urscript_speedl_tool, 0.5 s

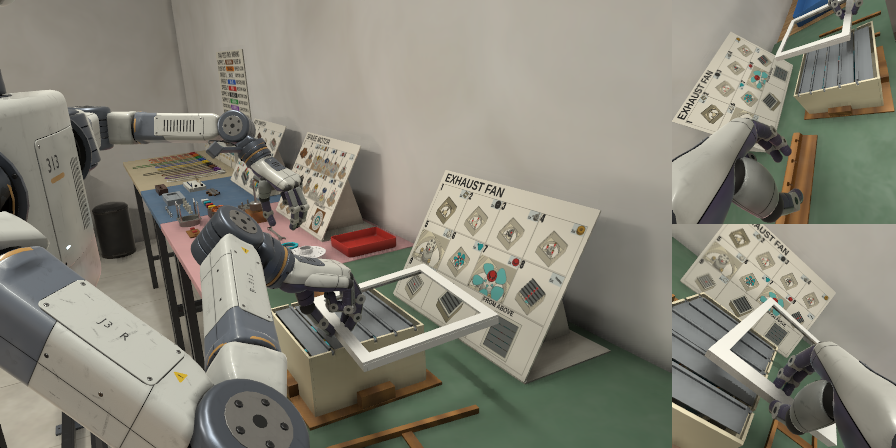R -29 390 774, 21 97 10, 88 -24 40, 12, tips 16 33 124, 23 61 125, 6 60 126, -10 43 56, -22 42 51. L -141 345 1176, 0 100 0, -87 0 50, 42, tips 15 -19 124, 23 -76 125, 6 -75 125, -10 -40 66, -21 -39 59. Base. Camera 1346, -2 29 96, 100 8 0

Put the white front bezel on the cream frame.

speedl(in_tool([0.184, -0.084, -0.002, -0.07, 0.00, 0.02]), a=5) # right
rq_move(254) # right
set_thumb([-0.002, -0.003, 0.001]) # right
set_index([0.000, 0.000, 0.000]) # right
set_middle([0.000, 0.000, 0.000]) # right
set_ring([0.000, 0.000, 0.000]) # right
set_little([0.000, 0.000, 0.000]) # right
speedl(in_tool([0.000, 0.000, 0.000, 0.00, 0.00, 0.00]), a=5) # left
rq_move(143) # left
set_thumb([0.000, 0.000, 0.000]) # left
set_index([0.000, 0.000, 0.000]) # left
set_middle([0.000, 0.000, 0.000]) # left
set_ring([0.000, 0.000, 0.000]) # left
set_little([0.000, 0.000, 0.000]) # left
set_base([0.000, 0.000, 0.000])
